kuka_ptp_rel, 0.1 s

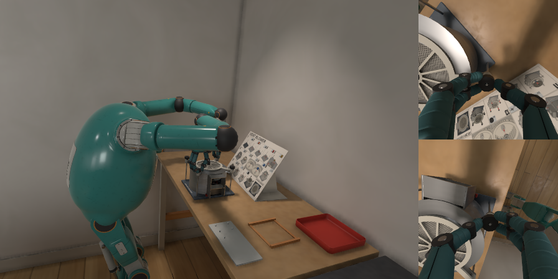R joints 93 62 -68 131 96 -90 -107, 336 -129 157, 0 0 -100, -96 -29 0, 18, tips 0 -17 145, 12 17 146, -12 19 146. L joints 104 40 -80 81 -82 86 107, 521 53 157, 1 -1 -100, 72 70 0, 17, tips 0 17 144, 12 -17 146, -12 -17 146. Torso joints 469. Base. Camera -111 -1209 615, 40 88 -25, 92 -39 8

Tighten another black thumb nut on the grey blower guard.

R: PTP_REL {A1 0.09, A2 0.15, A3 -0.14, A4 0.04, A5 0.04, A6 0.14, A7 12.47}
R: GRIP(2.7)
R: SET_thumb({thumb_x 0.0, thumb_y 3.0, thumb_z -2.0})
R: SET_index({index_x 0.0, index_y -2.4, index_z -1.2})
R: SET_middle({middle_x 0.0, middle_y -2.0, middle_z -1.0})
L: PTP_REL {A1 -0.37, A2 -0.07, A3 0.59, A4 -0.08, A5 -0.39, A6 0.35, A7 -12.56}
L: GRIP(2.0)
